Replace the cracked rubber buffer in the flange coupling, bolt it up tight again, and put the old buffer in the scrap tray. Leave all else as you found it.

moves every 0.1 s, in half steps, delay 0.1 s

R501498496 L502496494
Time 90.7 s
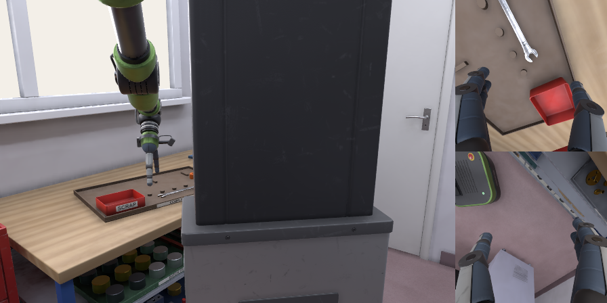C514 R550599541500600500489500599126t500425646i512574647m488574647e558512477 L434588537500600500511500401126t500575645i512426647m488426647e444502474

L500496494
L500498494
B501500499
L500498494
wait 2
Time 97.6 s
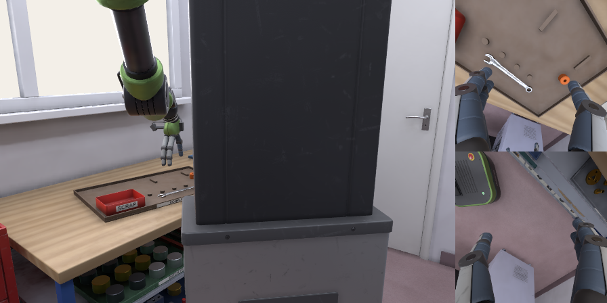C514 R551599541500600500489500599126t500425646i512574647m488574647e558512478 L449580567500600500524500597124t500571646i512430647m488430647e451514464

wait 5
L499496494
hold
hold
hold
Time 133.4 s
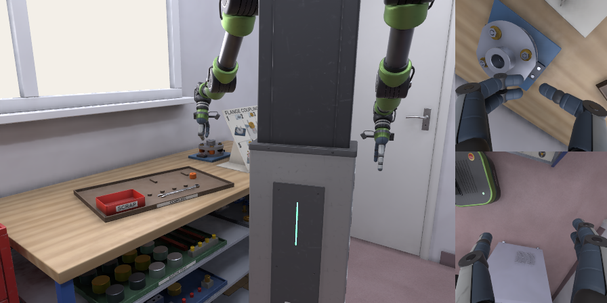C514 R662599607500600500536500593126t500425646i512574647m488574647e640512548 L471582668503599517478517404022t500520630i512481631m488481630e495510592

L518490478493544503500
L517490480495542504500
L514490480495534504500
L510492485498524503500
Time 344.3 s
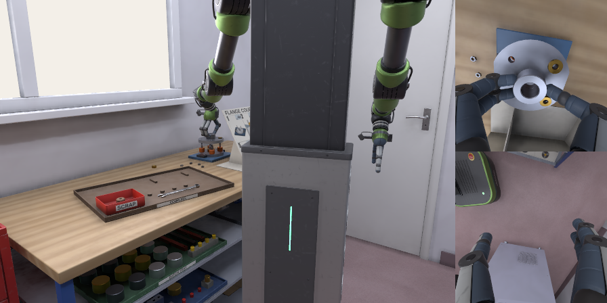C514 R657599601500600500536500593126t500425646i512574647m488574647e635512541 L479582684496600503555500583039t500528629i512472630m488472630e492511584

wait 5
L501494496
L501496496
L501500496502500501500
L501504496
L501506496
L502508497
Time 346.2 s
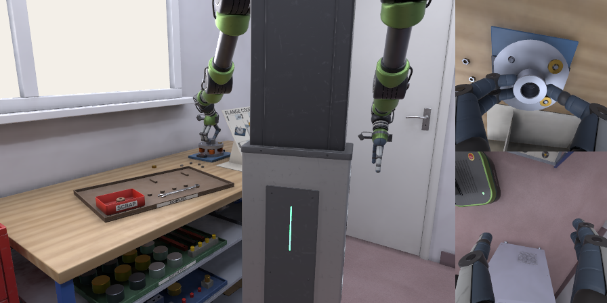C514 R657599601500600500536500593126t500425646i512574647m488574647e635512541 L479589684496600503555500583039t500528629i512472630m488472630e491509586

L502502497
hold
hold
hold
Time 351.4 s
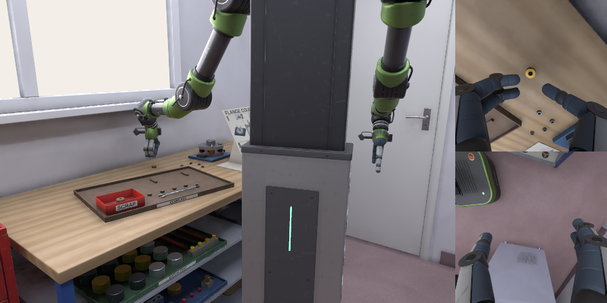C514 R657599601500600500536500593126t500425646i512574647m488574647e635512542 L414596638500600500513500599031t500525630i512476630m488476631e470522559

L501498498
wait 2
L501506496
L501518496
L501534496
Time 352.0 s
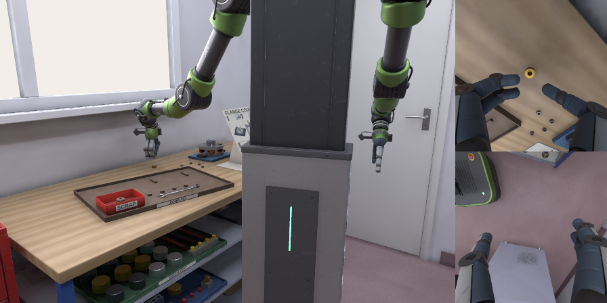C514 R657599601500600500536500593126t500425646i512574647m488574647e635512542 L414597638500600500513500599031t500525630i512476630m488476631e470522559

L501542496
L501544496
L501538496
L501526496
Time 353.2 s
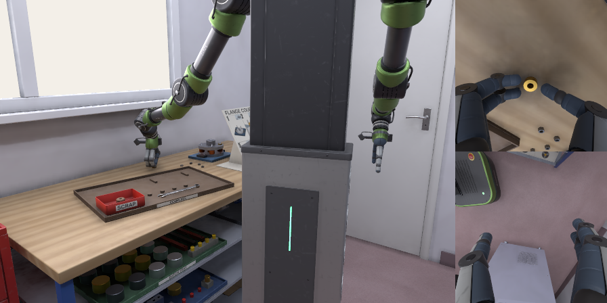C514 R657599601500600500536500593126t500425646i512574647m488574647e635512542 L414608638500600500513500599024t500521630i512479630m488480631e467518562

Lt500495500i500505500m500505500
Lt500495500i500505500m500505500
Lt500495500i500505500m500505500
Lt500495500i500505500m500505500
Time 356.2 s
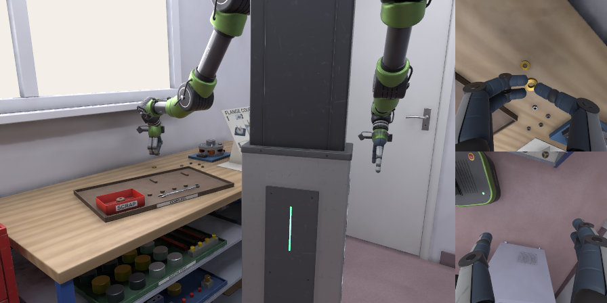C514 R657599601500600500536500593126t500425646i512574647m488574647e635512542 L420593643500600500513500599009t500513630i512487631m488486631e473523560

L592472574
L595474576
L594472578501502498500
L595472576
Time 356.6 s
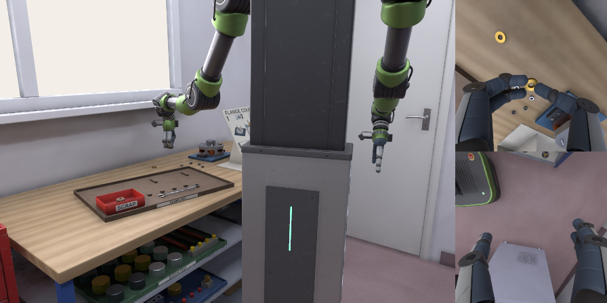C514 R657599601500600500536500593126t500425646i512574647m488574647e635512542 L436588656500600500514500599009t500513630i512487631m488486631e479522565

L594470578
L595472576
L597474578
L595476576
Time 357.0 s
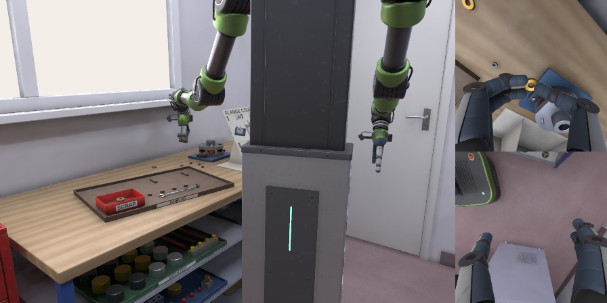C514 R657599601500600500536500593126t500425646i512574647m488574647e635512541 L452584670500600500514500599009t500513630i512487631m488486631e484518573

L588486569
L576494558
L555508541
L534516524
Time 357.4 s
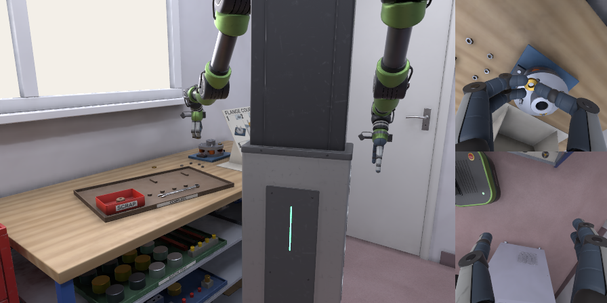C514 R657599601500600500536500593126t500425646i512574647m488574647e635512541 L466584682500600500514500599009t500513630i512487631m488486631e488513582

L516518509
L506514502
L502508497
hold
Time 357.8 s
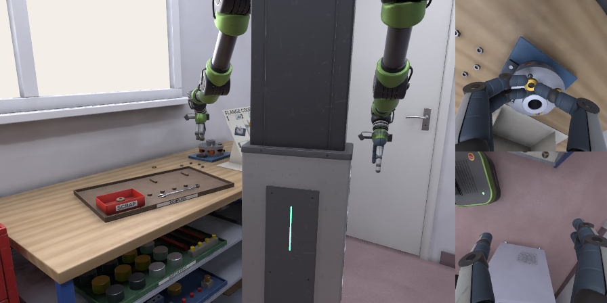C514 R657599601500600500536500593126t500425646i512574647m488574647e635512541 L467587683500600500514500599009t500513630i512487631m488486631e489511584

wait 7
L501496496
hold
hold
hold
L501498496
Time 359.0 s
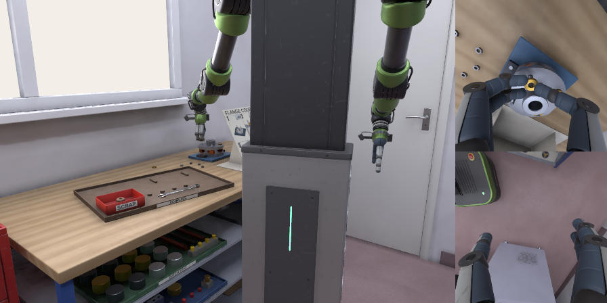C514 R657599601500600500536500593126t500425646i512574647m488574647e635512541 L467587682500600500514500599009t500513630i512487631m488486631e489511583

hold
L502502494
L502504494
L502506494
L501508496
L501508496
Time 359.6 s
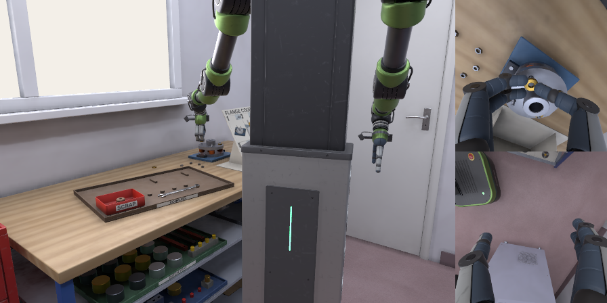C514 R657599601500600500536500593126t500425646i512574647m488574647e635512541 L467588682501600500514500599009t500513630i512487631m488486631e488511584

L501508496
L501508496
L501508496
L501508496
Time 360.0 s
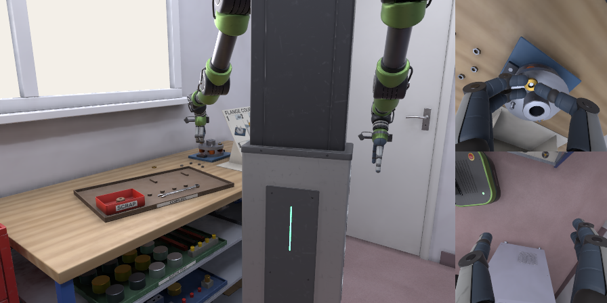C514 R657599601500600500536500593126t500425646i512574647m488574647e635512541 L467590682500600500514500599009t500513630i512487631m488486631e488510584

L501508496
hold
L502502497t500494496i500504497m500504498
L502500497t500498499i500502499m500502499
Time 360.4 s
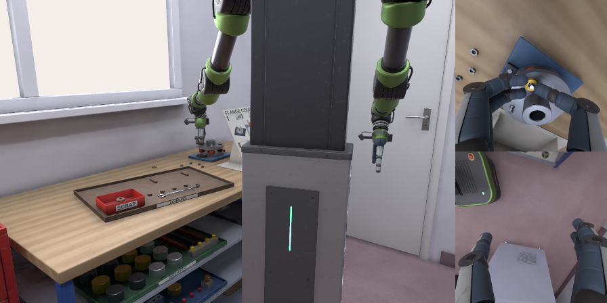C514 R657599601500600500536500593126t500425646i512574647m488574647e635512541 L467592682500600500514500599009t500513630i512487631m488487631e488510585

Lt500501500i500499500m500499500
Lt500502500i500498500m500498500
Lt500504500i500496500m500496500
Lt500509500i500491500m500491500
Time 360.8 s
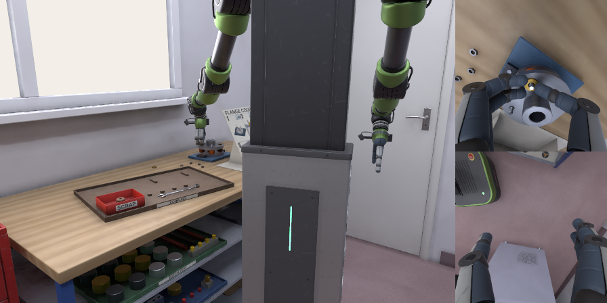C514 R657599601500600500536500593126t500425646i512574647m488574647e635512541 L467592682500600500514500599011t500514630i512486630m488485631e488509585

L501496496t500510500i500490500m500491499
Li500493500
hold
hold
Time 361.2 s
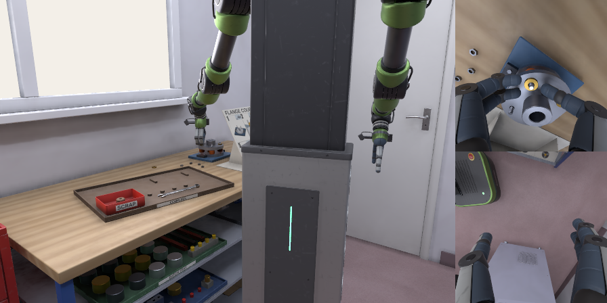C514 R657599601500600500536500593126t500425646i512574647m488574647e635512541 L467592682500600500514500599030t500524630i512477630m488477631e488509585

hold
L502492497
L502484497
L501468496
L496456492
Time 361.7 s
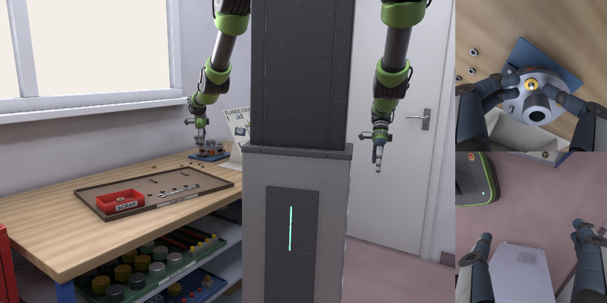C514 R657599601500600500536500593126t500425646i512574647m488574647e635512541 L467590682500600500514500599032t500525630i512476630m488476630e488510584

L482450480
L464456465500502500500
L442474447500504500500
L425494433
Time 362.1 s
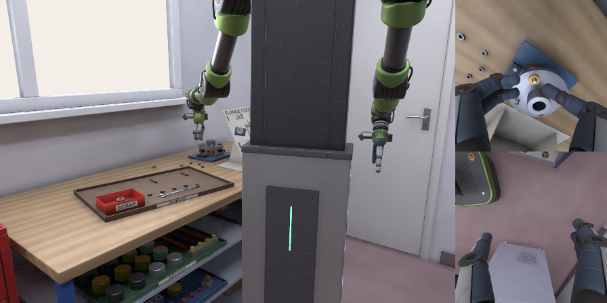C514 R657599601500600500536500593126t500425646i512574647m488574647e635512541 L463584679500600500515500599032t500525630i512476630m488476630e487515578

L413512425500504500500
L411522421500504500500
L410528420
L410530420500504500500
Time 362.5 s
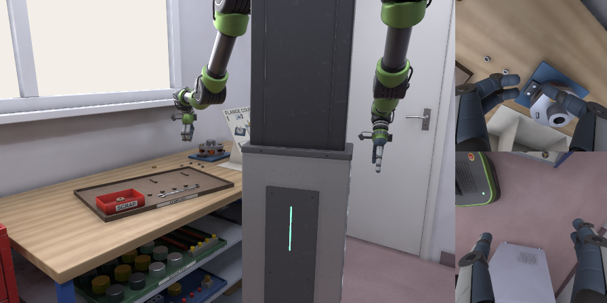C514 R657599601500600500536500593126t500425646i512574647m488574647e635512541 L449586667500600501517499598032t500525630i512476630m488476630e482520570

L411532418
L411532418499504502500
L411532418499504502500
L410528420
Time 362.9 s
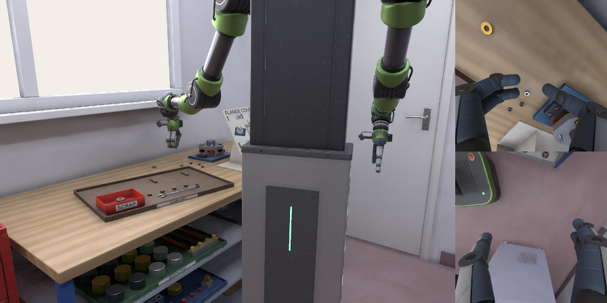C514 R657599601500600500536500593126t500425646i512574647m488574647e635512541 L433592653500600500519500598032t500525630i512476630m488476630e477522564

L415528423500504500500
L420524429
L437520444
L455514459500502500500
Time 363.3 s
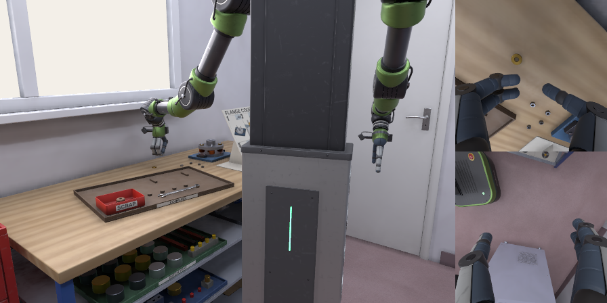C514 R657599601500600500536500593126t500425646i512574647m488574647e635512542 L417597640500600500521500598032t500525630i512476630m488476630e470521560

L477508477
L492502487
hold
hold
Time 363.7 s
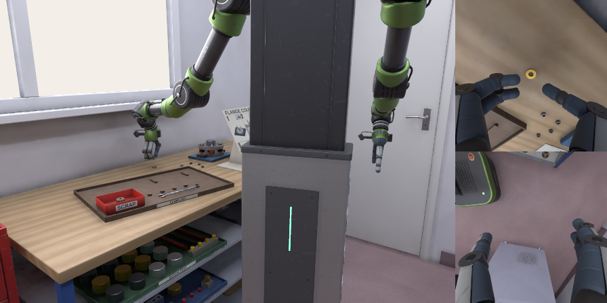C514 R657599601500600500536500593126t500425646i512574647m488574647e635512542 L414598637500600500522500598032t500525630i512476630m488476630e468520560

hold
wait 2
L501506498
L501516498
L501530498
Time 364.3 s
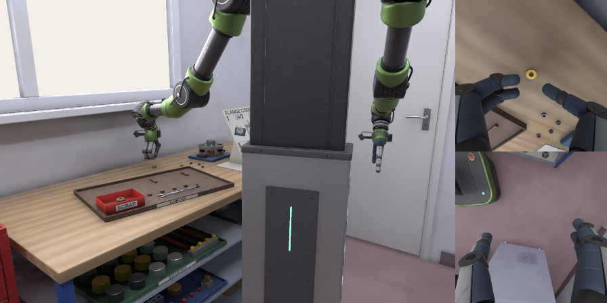C514 R657599601500600500536500593126t500425646i512574647m488574647e635512542 L414600637500600500522500598032t500525630i512476630m488476630e468520560

L501540498
L501542498
L502538497
L501524498
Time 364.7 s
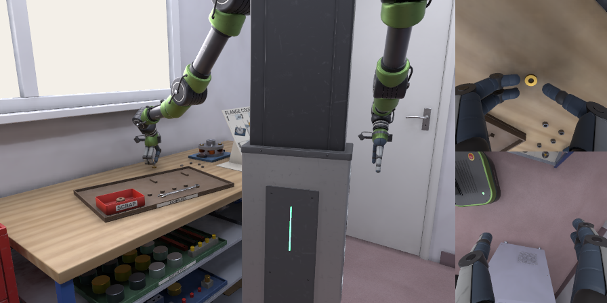C514 R657599601500600500536500593126t500425646i512574647m488574647e635512542 L414607638501600500522500598032t500525630i512476630m488476630e465517563

L502516497
hold
hold
hold
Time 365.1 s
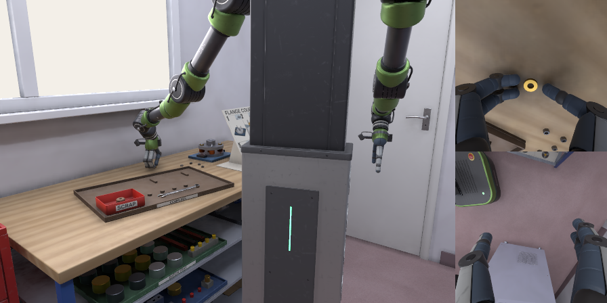C514 R657599601500600500536500593126t500425646i512574647m488574647e635512542 L414609638500600500522500598032t500525630i512476630m488476630e464516564

Lt500495500i500504500m500504500
Li500505500m500505500
Lt500495500i500505500m500505500
Lt500495500i500505500m500505500
Lt500495500i500505500m500505500
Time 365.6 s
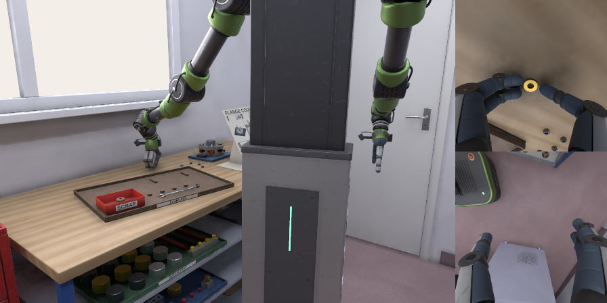C514 R657599601500600500536500593126t500425646i512574647m488574647e635512542 L414609638500600500522500598022t500520630i512481630m488481630e464516564

Lt500495500i500505500m500505500
Lt500495500i500505500m500505500
Lt500495500i500505500m500505500
Lt500499500i500505500m500501500
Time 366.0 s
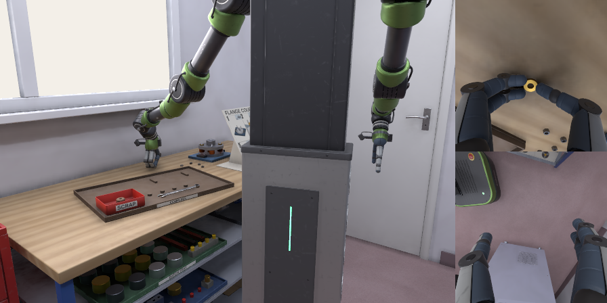C514 R657599601500600500536500593126t500425646i512574647m488574647e635512542 L414609638500600500522500598011t500514630i512486631m488486631e464516564

Lt500498499i500501499m500501499
Lt500496497i500502498m500503498
Lt500495497i500503497
Lt500494497i500504498m500505498
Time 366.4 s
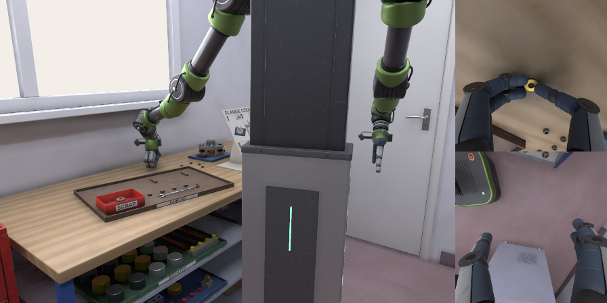C514 R657599601500600500536500593126t500425646i512574647m488574647e635512542 L414609638500600500522500598009t500513629i512487631m488486631e464516564

L502496497t500494497i500505498
L502490497i500506497m500506497
L502478497t500493496
L502460497
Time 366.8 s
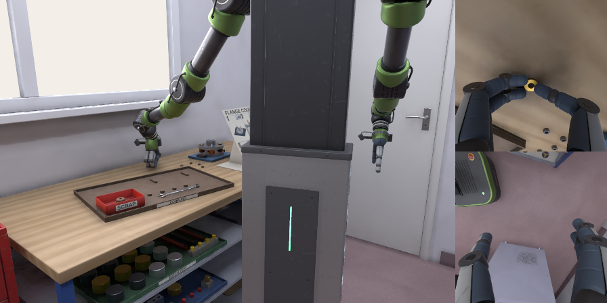C514 R657599601500600500536500593126t500425646i512574647m488574647e635512542 L414608638500600500522500598009t500513629i512487631m488486631e465517563

L509442501500502500500
L520430507500506500500
L545430519500514500500
L567438530500522500500
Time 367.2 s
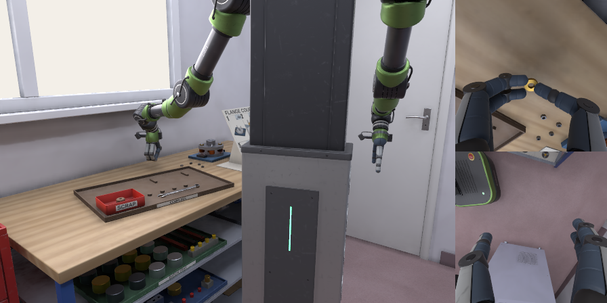C514 R657599601500600500536500593126t500425646i512574647m488574647e635512542 L417598639500600500525500597009t500513629i512487631m488486631e470521560

L591452541500528500500
L604460551500532500500
L611468553500534500500
L613468555501536498500
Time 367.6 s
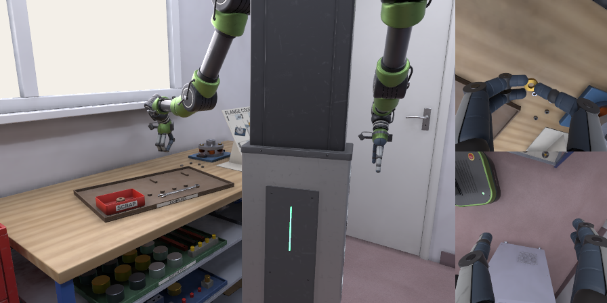C514 R657599601500600500536500593126t500425646i512574647m488574647e635512542 L433591647500600500542500591009t500513629i512487631m488486631e477523561

L613468555501536498500
L613466555501536498500
L613468555501536498500
L613470555501536498500
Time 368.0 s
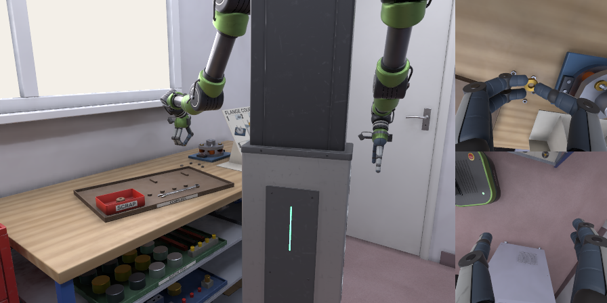C514 R657599601500600500536500593126t500425646i512574647m488574647e635512541 L452586657500600501560499580009t500513629i512487631m488486631e483523566

L613474555500536500500
L613480555500536500500
L604488551500532500500
L591498544500528500500
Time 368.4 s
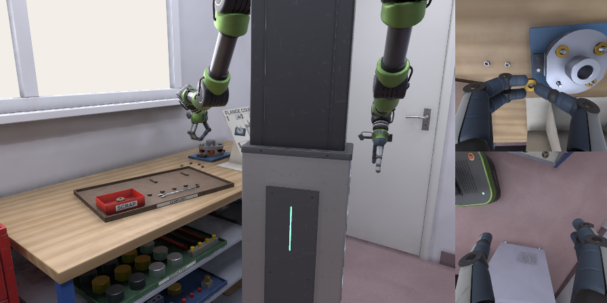C514 R657599601500600500536500593126t500425646i512574647m488574647e635512541 L471583667500600500575500566009t500513629i512487631m488486631e488519573

L565510533500520500500
L542518520500514500500
L520520509
L509516501
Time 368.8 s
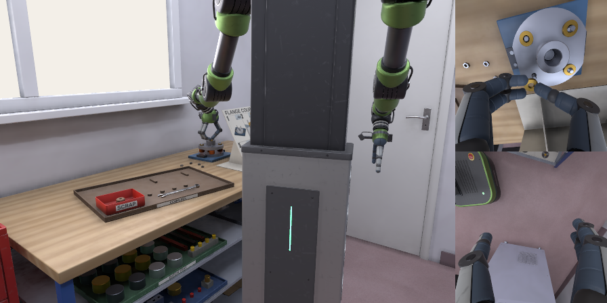C514 R657599601500600500536500593126t500425646i512574647m488574647e635512541 L480585672500600500581500558009t500513629i512487631m488486631e490516579

hold
L501504496
hold
hold
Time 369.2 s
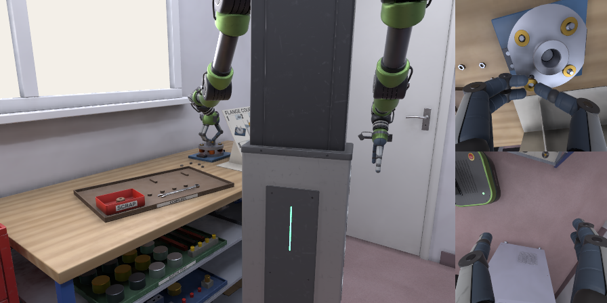C514 R657599601500600500536500593126t500425646i512574647m488574647e635512541 L480587672500600500582500558009t500513629i512487631m488486631e490515579

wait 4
L502498497
L503502500
L503506500
L503508500
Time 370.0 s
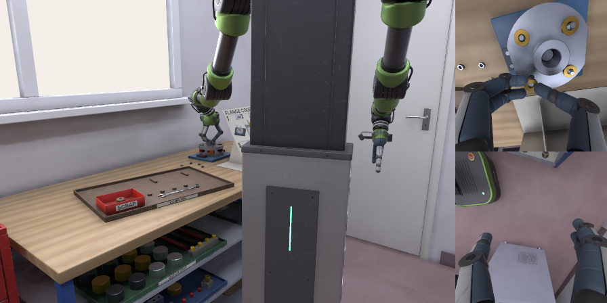C514 R657599601500600500536500593126t500425646i512574647m488574647e635512541 L480588672500600500582500558009t500513629i512487631m488486631e490515580

L501510498
L502510497
L502510497
L502510497
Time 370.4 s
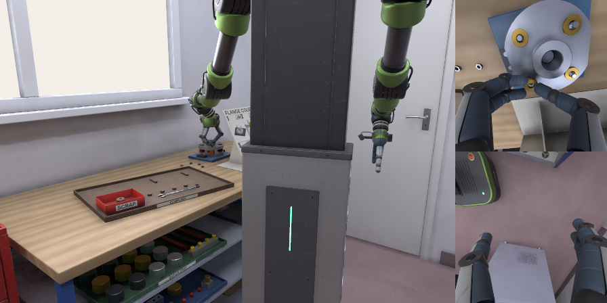C514 R657599601500600500536500593126t500425646i512574647m488574647e635512541 L480590672500600500582500558009t500513629i512487631m488486631e490514580

L502510497
L501508496
Lt500495497i500504498m500505498
L501500496t500498499i500501499m500502499
